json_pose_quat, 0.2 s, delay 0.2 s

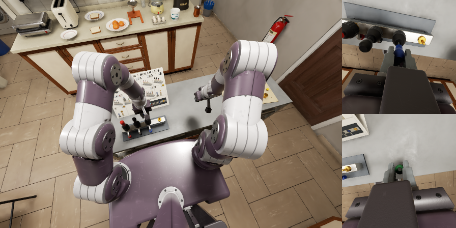R 386 -301 1068, 39 1 -92, 0 -100 -1, 19. L 391 37 1017, 0 0 -100, 0 -100 0, 24. Base. Camera 4 -19 1716, 45 -12 -89, -27 -96 0
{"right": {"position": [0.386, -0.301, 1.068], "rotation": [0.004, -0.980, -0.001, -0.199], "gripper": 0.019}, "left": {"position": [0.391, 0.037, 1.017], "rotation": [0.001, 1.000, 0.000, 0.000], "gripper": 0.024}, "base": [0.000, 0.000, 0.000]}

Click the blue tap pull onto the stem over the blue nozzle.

{"right": {"rotation": [0.003, -0.980, -0.001, -0.200], "gripper": 0.016}, "left": {"position": [0.391, 0.037, 1.009], "gripper": 0.017}}
